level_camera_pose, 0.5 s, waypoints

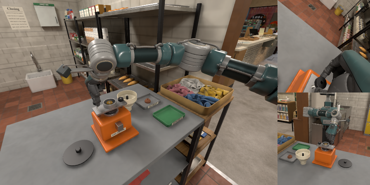R -177 273 431, 0 100 0, -60 0 80, 10, tips 15 29 124, 15 63 125, 7 45 63, -10 42 56, -22 42 51. Base. Camera 467, 0 48 88, 100 1 0
R456568358500600500440500580010t500500500i500500500m500500500r500500500l500500500 B500500500

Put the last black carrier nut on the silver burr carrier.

R456570357500600500440500580000t502517495i503484494m500499501r500499501
